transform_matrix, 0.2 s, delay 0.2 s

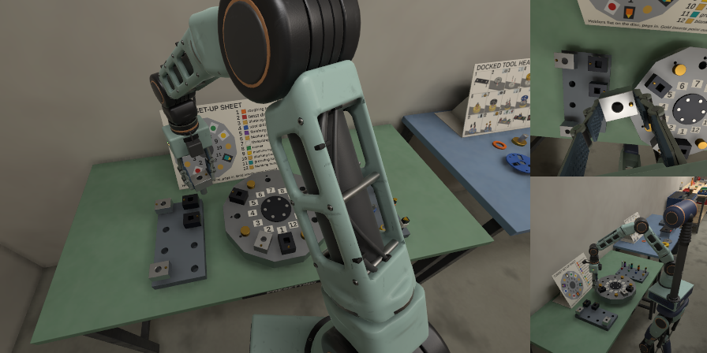R 446 339 193, 0 1 -100, 57 -82 -1, 52. Base. Camera -2 138 724, 65 2 -76, 3 -100 0
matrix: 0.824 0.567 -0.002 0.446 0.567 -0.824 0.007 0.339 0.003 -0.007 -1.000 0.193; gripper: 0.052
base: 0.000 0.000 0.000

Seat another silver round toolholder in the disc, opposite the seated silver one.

matrix: 0.659 0.752 -0.002 0.490 0.752 -0.659 0.002 0.244 0.000 -0.003 -1.000 0.190; gripper: 0.040
